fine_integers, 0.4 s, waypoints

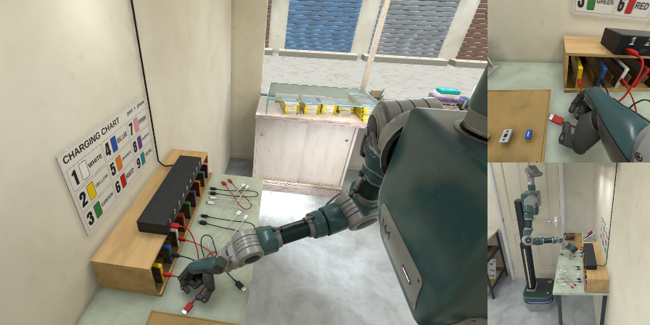R 460 -124 17, 20 48 -86, 92 -39 0, 10, tips 18 29 106, 18 65 108, 7 43 74, -10 40 66, -21 39 59. Base. Camera 291 280 731, 9 -84 -54, -99 -12 3
45994,-12424,1726,-23095,-15321,-6456,1013,1782,2886,10613,1776,6473,10763,655,4324,7407,-991,4020,6593,-2103,3884,5945,0,0,0

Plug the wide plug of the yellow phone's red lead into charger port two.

46144,-11705,1247,-22908,-15602,-6299,1255,1682,2686,10613,1677,6775,10764,653,4325,7417,-968,3955,6570,-2072,3876,5951,21,3,4
